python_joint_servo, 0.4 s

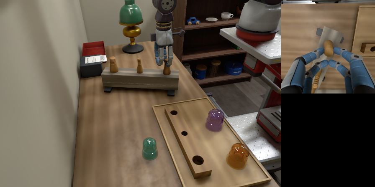R joints -1 35 126 0 19 -89, 647 7 142, 0 0 -100, 0 100 0, 21, tips 18 -16 146, 18 21 147, -18 7 143, -18 -7 143. Torso joints 530. Base. Camera 896 782 566, -15 -79 -59, -98 21 -5
arm.servo_j([-0.016, 0.608, 2.199, 0.001, 0.334, -1.556])
arm.gripper.move(0.021)
arm.move_thumb(0.018, -0.016, 0.146)
arm.move_index(0.018, 0.021, 0.147)
arm.move_middle(-0.018, 0.007, 0.143)
arm.move_ring(-0.018, -0.007, 0.143)
torso.move(0.530)
base.move(0.000, 0.000, 0.000)

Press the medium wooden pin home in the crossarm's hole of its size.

arm.servo_j([-0.055, 0.517, 2.210, 0.001, 0.414, -1.650])
arm.gripper.move(0.048)
arm.move_thumb(0.018, -0.032, 0.146)
arm.move_index(0.018, 0.034, 0.146)
arm.move_middle(-0.018, 0.030, 0.146)
arm.move_ring(-0.018, -0.030, 0.146)
